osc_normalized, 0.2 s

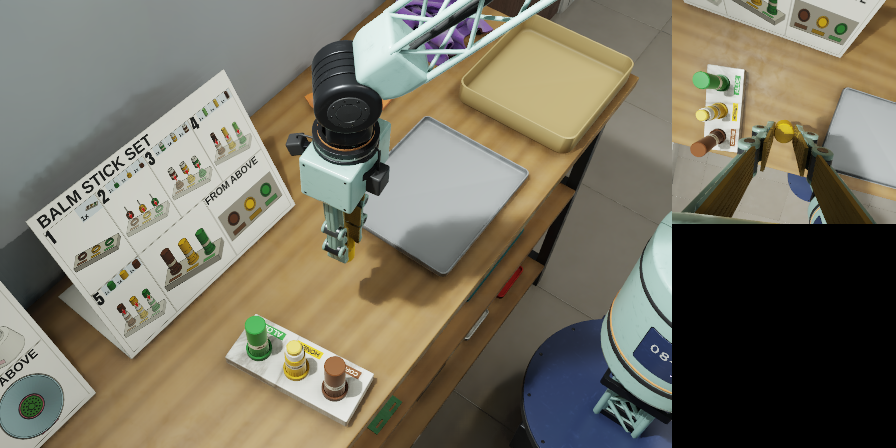R 462 -523 182, -2 0 -100, -99 -15 2, 32. Camera 1027 -110 1194, -47 -35 -81, -61 79 1

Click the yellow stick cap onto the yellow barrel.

[0.291, 0.055, 0.039, 0.000, 0.000, 0.000, 1.00]
